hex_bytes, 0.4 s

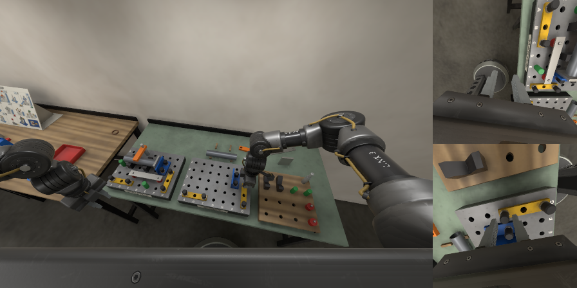R 155 697 309, 0 100 0, -19 0 -98, 32. L -449 584 184, 0 100 0, 42 0 91, 32. Base. Head 0 51. Camera 811, 0 78 63, 100 0 0

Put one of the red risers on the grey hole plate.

BAC93166F7F3807631825800800800800800800B5C800800800800800
